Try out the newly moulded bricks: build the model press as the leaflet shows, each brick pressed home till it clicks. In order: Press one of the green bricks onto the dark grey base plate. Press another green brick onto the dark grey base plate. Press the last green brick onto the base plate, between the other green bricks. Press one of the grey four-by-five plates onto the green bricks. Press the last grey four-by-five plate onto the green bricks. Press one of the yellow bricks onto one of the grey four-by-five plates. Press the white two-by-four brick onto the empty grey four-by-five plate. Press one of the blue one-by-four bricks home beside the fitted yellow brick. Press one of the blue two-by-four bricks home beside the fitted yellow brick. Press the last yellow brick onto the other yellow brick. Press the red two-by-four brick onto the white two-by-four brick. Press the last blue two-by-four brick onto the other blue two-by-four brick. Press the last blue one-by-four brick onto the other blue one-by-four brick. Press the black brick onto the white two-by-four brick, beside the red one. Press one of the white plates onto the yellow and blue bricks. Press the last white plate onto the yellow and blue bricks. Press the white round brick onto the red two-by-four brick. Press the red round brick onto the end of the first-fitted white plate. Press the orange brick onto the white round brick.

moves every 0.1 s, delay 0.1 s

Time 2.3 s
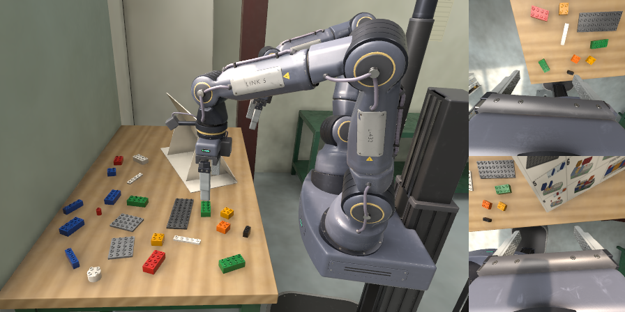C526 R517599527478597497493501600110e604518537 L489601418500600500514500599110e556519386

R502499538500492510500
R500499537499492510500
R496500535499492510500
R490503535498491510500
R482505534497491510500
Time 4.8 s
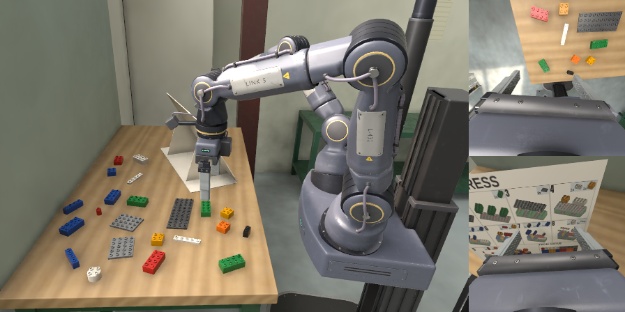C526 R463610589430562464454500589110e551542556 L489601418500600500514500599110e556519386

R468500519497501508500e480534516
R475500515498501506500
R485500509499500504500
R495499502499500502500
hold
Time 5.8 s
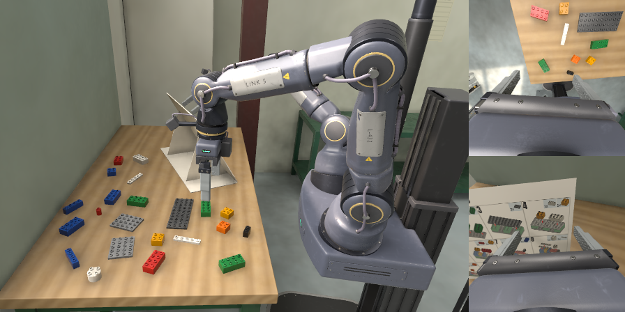C526 R454609595426556463455500589110e545551560 L489603418500600500512500599102e556519386

R533482493506501488500 L509520497500492500493
R538480492507501486500 L510523497500491500500
R540483490507500485500 L509523497500491501495
R540485489507500484500 L509524497500491501500
R540487487507500484500 L509524497501491500494
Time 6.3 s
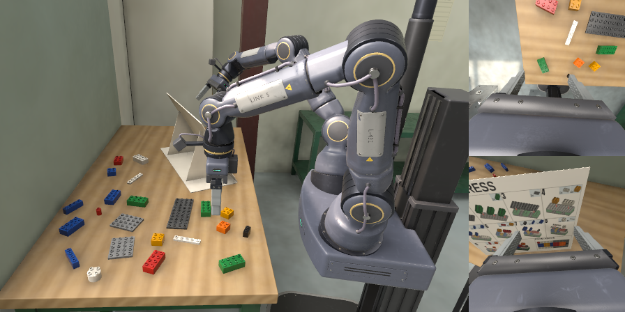C526 R470601592440574471455499590110e553537551 L493613417500600500498500600090e556519386

R540490487507500485500e516476476 L509524497501490500500
R540493488507501485500 L509522498500491500495
R541494486506502484500 L509522497500491500500
R541495483506502484500 L510522497500491500495
R541495478506502485500 L510523497500491500500
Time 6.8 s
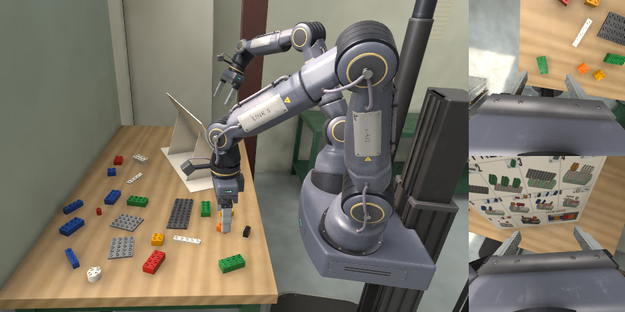C526 R493597585464592483458500591110e566523538 L498627416500600500480500598074e552520387

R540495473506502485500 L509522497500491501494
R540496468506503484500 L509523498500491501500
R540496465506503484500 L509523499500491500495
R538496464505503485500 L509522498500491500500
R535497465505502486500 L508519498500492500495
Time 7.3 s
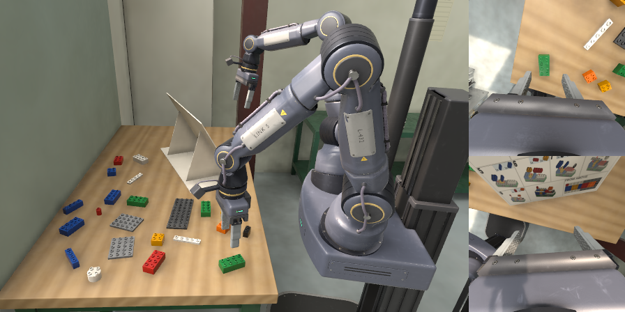C526 R513595569488599495463500593110e585516533 L502639415500600500464500593063e546521390

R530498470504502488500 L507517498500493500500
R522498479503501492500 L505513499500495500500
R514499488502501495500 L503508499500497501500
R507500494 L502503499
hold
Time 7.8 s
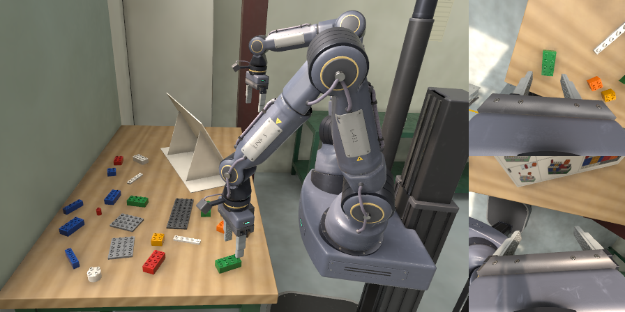C526 R523595560500600501465499594110e596517536 L504645414499600500457500590058e543522392

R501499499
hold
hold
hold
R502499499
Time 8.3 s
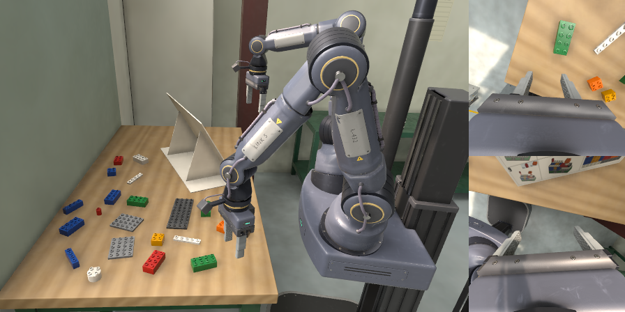C526 R523595560500600501465500594110e596517535 L504645414499600500457500590058e543522392

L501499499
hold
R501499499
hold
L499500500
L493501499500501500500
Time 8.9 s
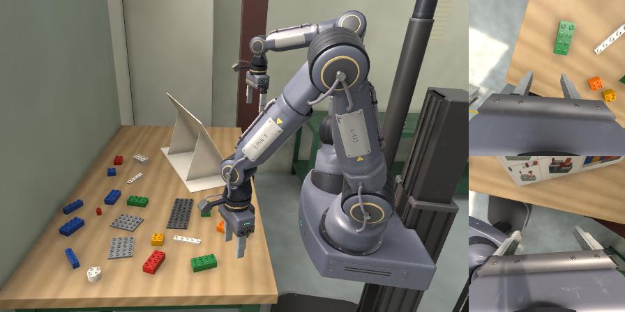C526 R523595560500600501465500594110e596517536 L504645414499600500457500590058e543522392

L485503498500502499500
L476506498500503499500
L470508499500504500500
L470508500501504500500
L474506500501504500500
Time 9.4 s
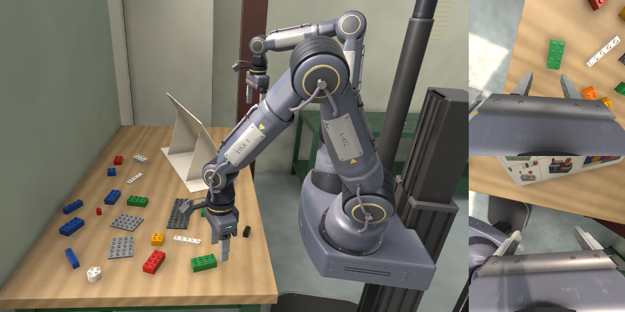C526 R523595560500600501465500594110e596517536 L493648414501600500461500592058e536526392

L480505499
L487503499500502501500
L493501500500501501500
L498500500
hold
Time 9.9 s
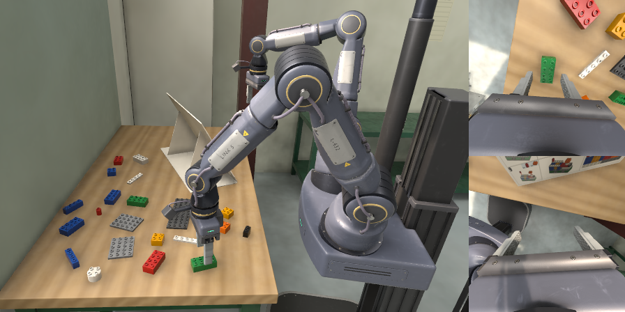C526 R523595560500600501465500594110e596517536 L485650413500600500465500594058e529530393

hold
L500507499
L500515499
L500517498
L501515498
L501511499
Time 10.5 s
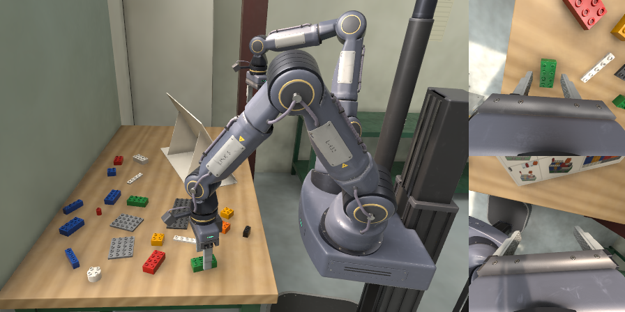C526 R523595560500600501465500594110e596517536 L484656413500600500465500593058e525533394

L502508500
L501503500499500501500
hold
hold
L501500499500500500460
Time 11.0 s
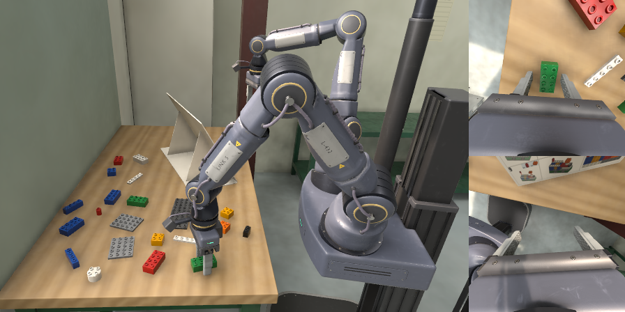C526 R523595560500600501465500594110e596517536 L485659413500600500465500593058e524534395

L501500499501500500460
L501499500501500500460
L501499500500500500500
hold
L500500500500500500460
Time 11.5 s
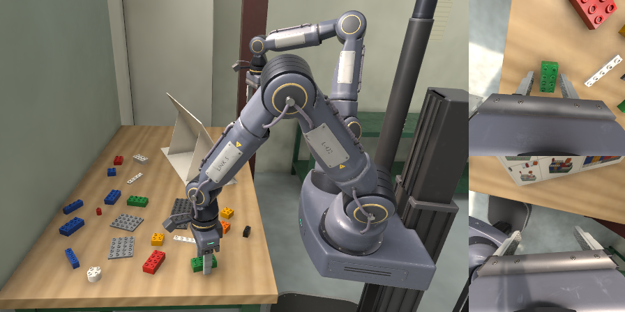C526 R523595560500600501465500594110e596517536 L485659413500600500464500593038e524534395

L500499500500500500469
hold
hold
L501500499
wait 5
L501489499
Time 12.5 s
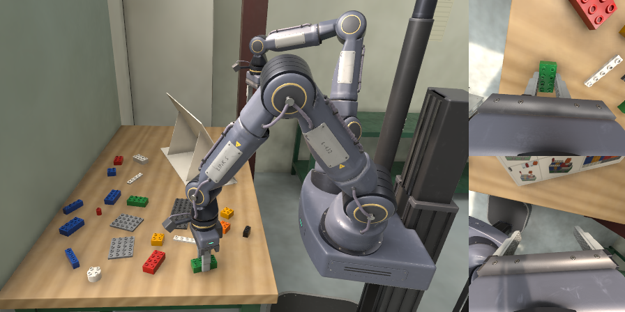C526 R523595560500600501465500594110e596517536 L485659413500600500464500593030e524535395

L500480500
L497476505500503500500
L494480512500506500500
L488484524500508500500
L483488535500508500500
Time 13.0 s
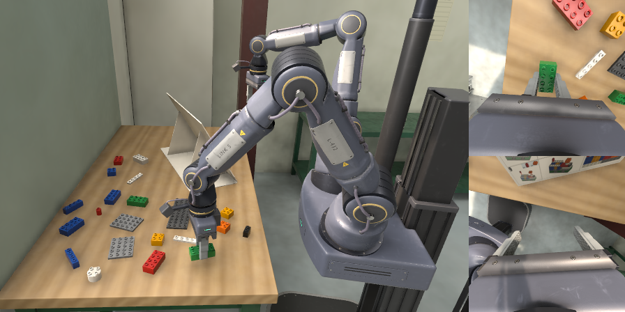C526 R523595560500600501465500594110e596517536 L482649418500600500471500596030e528531395

L480491542500509500500
L479493543500509500500
L480496541501509500500
L481499537501508501500
L482504533500508501500
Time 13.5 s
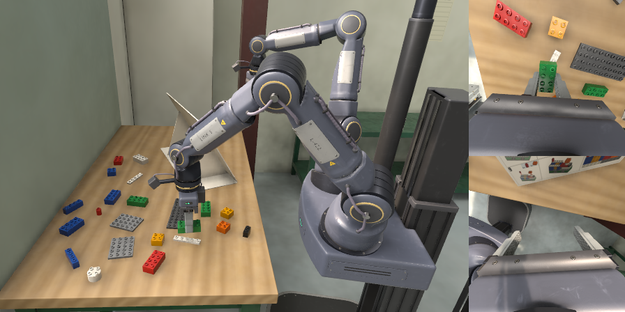C526 R523595560500600501465500594110e596517536 L472646437500600500485500599030e522535404

L481508532500509501500
L483511529500508500500e481522516
L485512528500507500500
L489510523501506500500
L493508517501504501500
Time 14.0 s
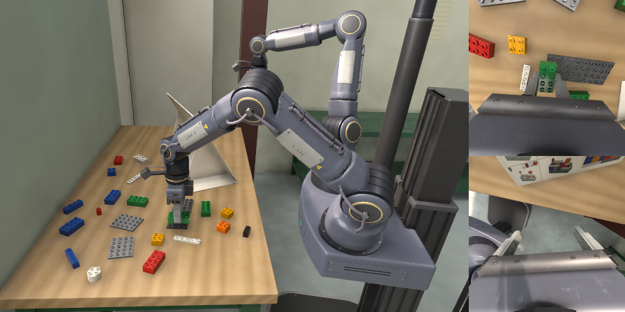C526 R523595560500600501465500594110e596517536 L462652453501600500499500600030e513545413

L497504508
hold
L500499499
hold
L501500499500501500500
L501502498
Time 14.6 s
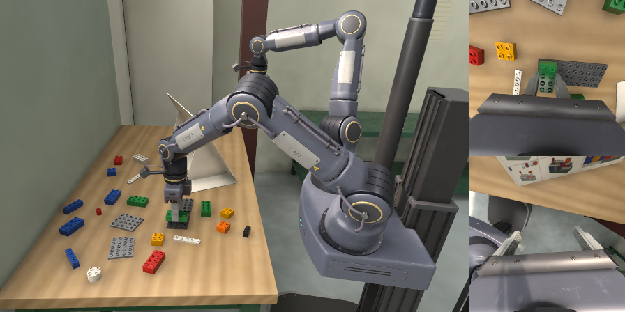C526 R523595560500600501465500594110e596517536 L461653456500600500502500600030e511548416

L501504497
L501505496
L502504496
L502502497500500499500
hold
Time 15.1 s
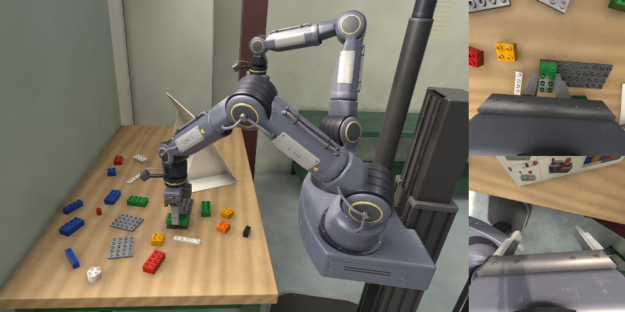C526 R523595560500600501465500594110e596517536 L461655455500600500502500600030e510549416

hold
hold
L500501500
L500503500
L501503499
L501503499
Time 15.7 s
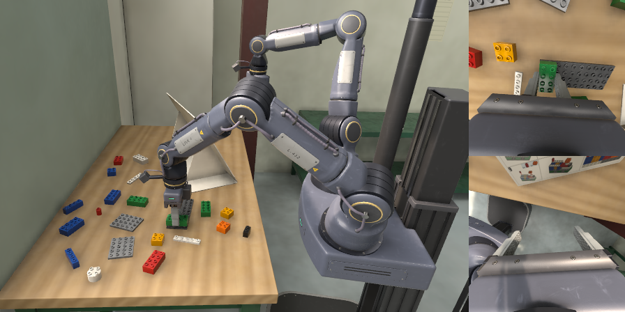C526 R523595560500600501465500594110e596517536 L461656455501600500502500600030e510550416

L501503499
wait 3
L501503498
hold
L500503499
L501502500
hold
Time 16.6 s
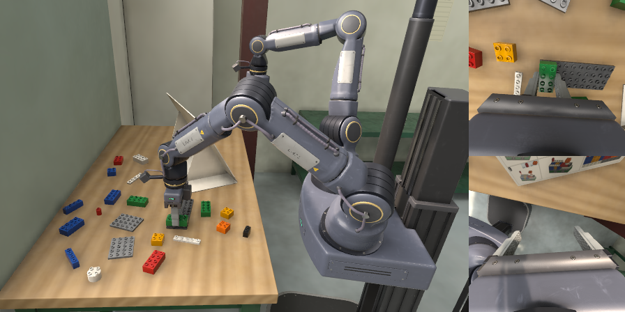C526 R523595560500600501465500594110e596517536 L461656455500600500502500600030e510550416

L502503499
L503503499
L504502499
hold
L504503498
L502503497
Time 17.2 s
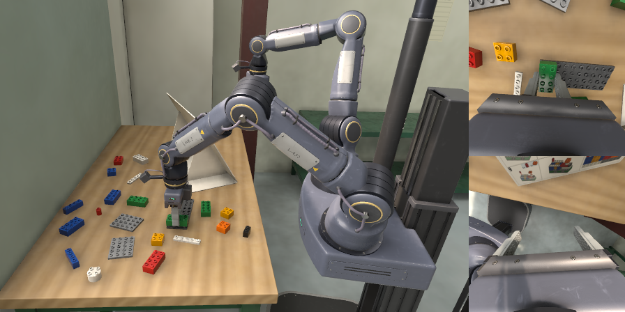C526 R523595560500600501465500594110e596517536 L461656455500600500502500600030e510549416

hold
L501503498
L500503498
L499503497
L498503498
L499503500
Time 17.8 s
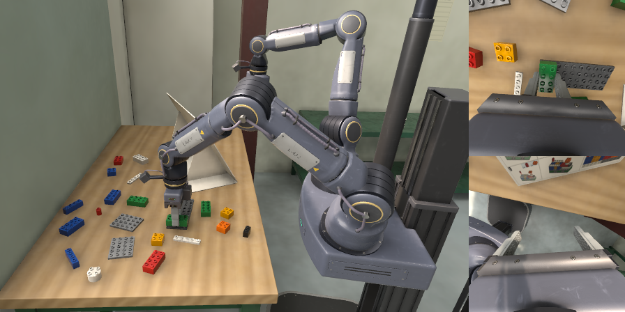C526 R524595560500600501465500594110e596517536 L461656455500600500502500600030e510550416

L501503501
hold
L502502502
L503503503
L504502504
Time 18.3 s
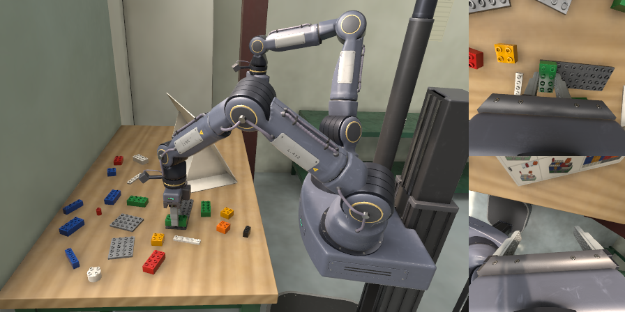C526 R523595560500600501465500594110e596517536 L460656455500600500502500600030e509550417

L505503502
L505503501
L505502499
L505503498
L504503497
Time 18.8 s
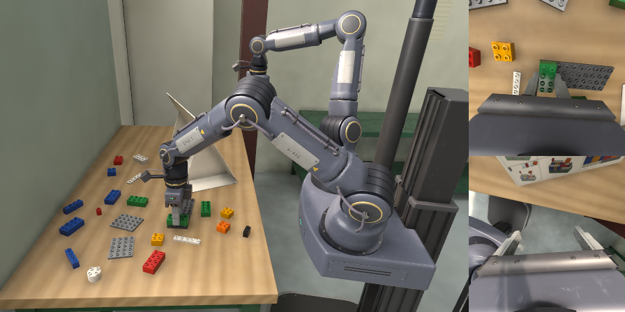C526 R523595560500600501465500594110e596517536 L461656456500600500502500600030e510549417

L502503496
L502503496
L501503495
L501503495
L500503495
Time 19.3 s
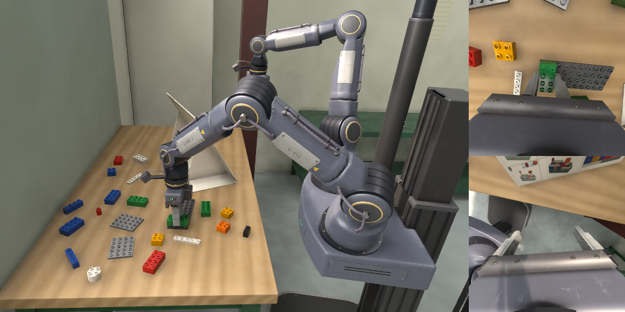C526 R523595560500600501465500594110e596517536 L462656455500600500503500600030e510549416

L499503497
L498503497
L499503498
L499503500
hold
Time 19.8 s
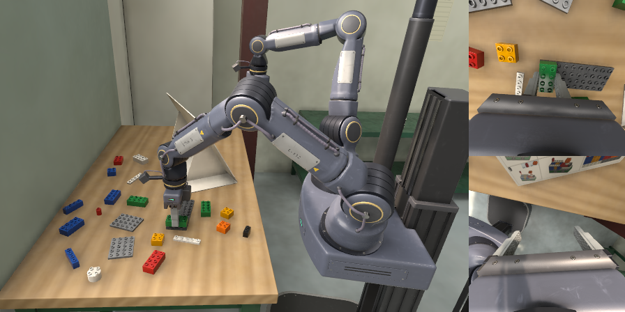C526 R523595560500600501465500594110e596517536 L461656454500600500502500600030e510550416

L500503501
L501503502
L501503503
L501502503
L502502503
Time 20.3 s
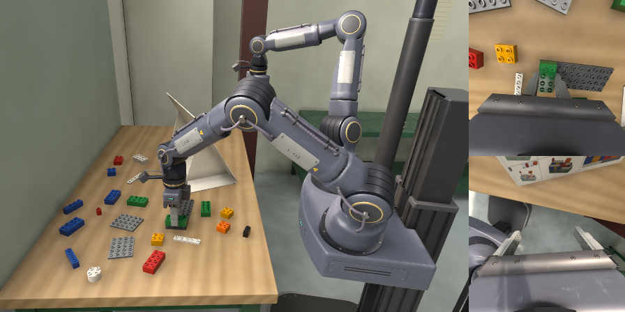C526 R523595560500600501465500594110e596517536 L460656455500600500502500600030e509550417

L504503503
hold
L505502501
L505503500
L505503498
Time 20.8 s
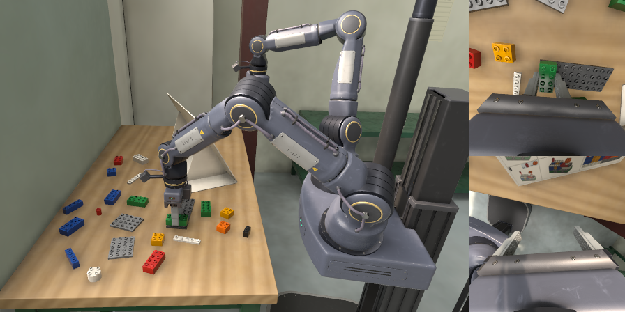C526 R523595560500600501465500594110e596517536 L461656456500600500502500600030e510550417

L504503497
L503503496
L501503496
hold
L500503497
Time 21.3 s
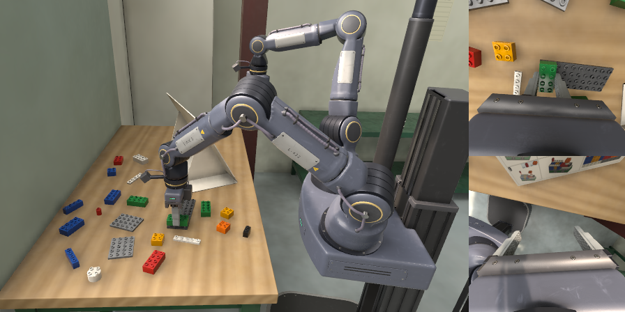C526 R524595560500600501465500594110e596517536 L461656455500600500502500600030e510549416

L500503497500502500500
L500503497500501500500
L500503498500498500500
L500503498500496500500
L500503499
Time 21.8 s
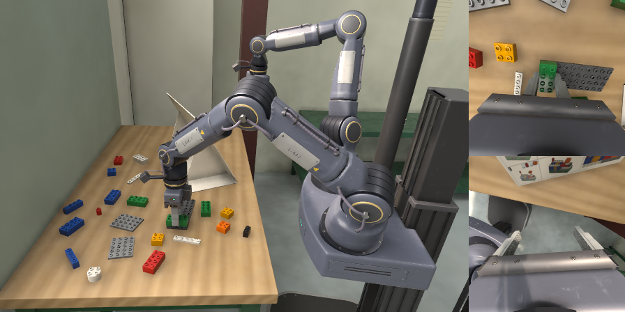C526 R523595560500600501465500594110e596517536 L461656455500600500501500600030e510549416

L501503499500501500500
L501503500500504500500
hold
L501502500500500500500
L501502500500497500500
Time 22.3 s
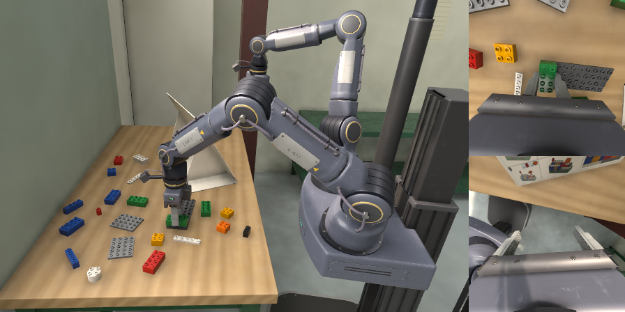C526 R523595560500600501465500594110e596517536 L461656455500600500503500600030e510550416

L502503501
L503503500500500500500
L503502500501503500500
hold
L503503500500500500500
